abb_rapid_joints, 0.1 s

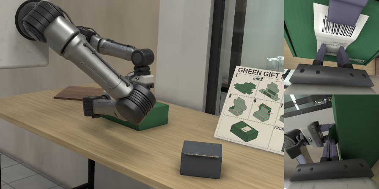R joints 45 33 -101 116 128 81 -169, 447 -61 102, 98 20 0, 0 0 -100, 0. L joints 72 7 -90 78 73 -84 82, 531 -44 96, 0 0 -100, -19 98 0, 35. Torso joints 351. Base. Camera -423 -1490 532, 54 81 -24, 84 -54 4
T_ROB_R: MoveAbsJ [44.8,32.6,-100.7,115.8,127.8,81.2,-168.7], vmax, fine, tool0;
T_ROB_R: g_MoveTo 0.3;
T_ROB_L: MoveAbsJ [71.6,7.5,-89.7,77.6,72.7,-83.9,82.0], vmax, fine, tool0;
T_ROB_L: g_MoveTo 35.3;
Set_torso [350.8];
Set_base [0.0,0.0,0.0];

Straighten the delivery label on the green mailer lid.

T_ROB_R: MoveAbsJ [44.8,32.6,-100.7,116.0,127.7,81.2,-168.7], vmax, fine, tool0;
T_ROB_R: g_MoveTo 10.6;
T_ROB_L: MoveAbsJ [71.2,7.5,-90.0,77.4,72.3,-83.5,81.9], vmax, fine, tool0;
T_ROB_L: g_MoveTo 35.2;
